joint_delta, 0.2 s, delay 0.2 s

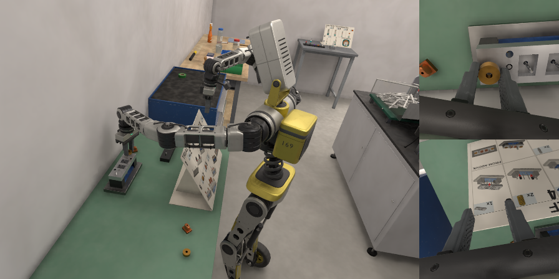R joints 120 15 -98 99 -61 86 -124, 365 4 302, 0 0 -100, -42 91 0, 44. L joints 81 31 -85 45 -96 85 -159, 596 314 104, 0 0 -100, -14 99 0, 28. Torso joints 484. Base. Camera -248 1038 910, 41 -73 -55, -83 -54 9

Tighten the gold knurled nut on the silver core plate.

L499500500500500499504515 B500500500
